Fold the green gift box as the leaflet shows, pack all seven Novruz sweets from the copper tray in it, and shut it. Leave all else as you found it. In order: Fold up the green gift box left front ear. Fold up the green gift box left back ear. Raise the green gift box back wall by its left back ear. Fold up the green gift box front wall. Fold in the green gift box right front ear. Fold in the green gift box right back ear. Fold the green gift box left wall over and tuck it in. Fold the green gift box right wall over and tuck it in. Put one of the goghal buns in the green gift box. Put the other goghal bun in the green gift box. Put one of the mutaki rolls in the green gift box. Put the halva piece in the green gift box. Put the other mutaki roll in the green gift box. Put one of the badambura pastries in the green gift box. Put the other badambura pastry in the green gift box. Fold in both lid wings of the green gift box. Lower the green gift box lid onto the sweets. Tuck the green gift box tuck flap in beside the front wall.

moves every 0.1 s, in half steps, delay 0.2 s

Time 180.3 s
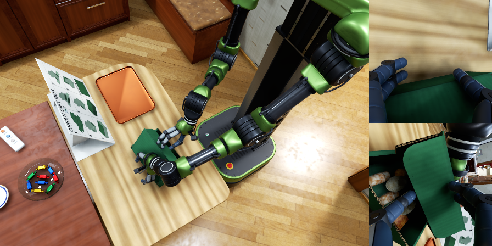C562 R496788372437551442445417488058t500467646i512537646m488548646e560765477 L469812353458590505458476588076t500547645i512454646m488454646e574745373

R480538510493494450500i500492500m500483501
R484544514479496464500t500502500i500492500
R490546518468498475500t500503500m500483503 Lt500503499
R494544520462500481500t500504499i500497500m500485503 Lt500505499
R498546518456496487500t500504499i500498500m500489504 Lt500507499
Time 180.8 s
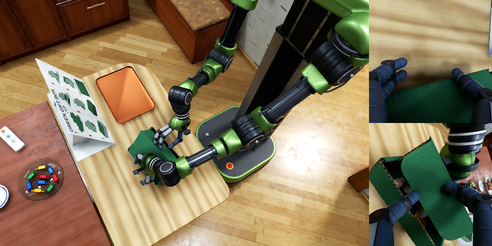C562 R495789373456562435425434489047t500474644i512529646m488549643e555764476 L467812351457590502455476586073t500543646i512454646m488453647e573745373

R500550512454492493500t500500499i500501500m500499505 Lt500509499
R502552506470492491500t500494501m500503506 Lt500510499
R500550498490496486500t500491502i500503501 Lt500511499
R496536494502498486500t500491502m500515509 Lt500510499m500500499
R492524488i500503500m500520510 Lm500500499
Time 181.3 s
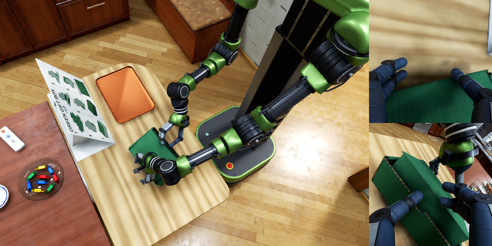C562 R497795378460542419423437506026t500478643i512527646m488517637e563767488 L468811353457590503456476587073t500544646i512454646m488454647e574745374

Rt500494501i500502500 Lt500509499
Ri500502500 Lt500509499
R492504490m500526512 Lm500498500
hold
Ri500501500 Lm500497500
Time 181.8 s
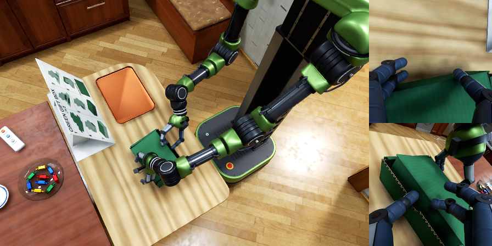C562 R497799379462546419419442505030t500471645i512530646m488507635e562767488 L468811353458591504458476588075t500547645i512454646m488456646e574745373

R498504492500498498500t500496501
R508502496504498494500 Lt500508500m500497500
R514502502508498488500
R520504508514498482500t500497500i500501500m500513504 Lt500503500
R518508514514498482500t500498500m500504500 Lt500499500
R516518514510498486500m500501500 Lt500497500
